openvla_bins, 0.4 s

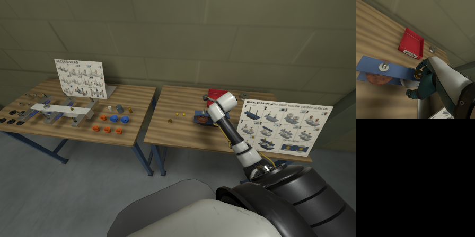R 252 -24 757, 0 64 77, 45 -69 57, 44, tips 15 8 124, 14 90 125, 7 43 74, -10 40 66, -21 39 60. Base. Head -22 50. Camera 692, 0 -64 -77

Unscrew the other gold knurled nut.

122 133 124 128 128 128 104 128 128 128 128 125 128 128 128 128 128 128 128 128 128 128 128 128 128 128 128
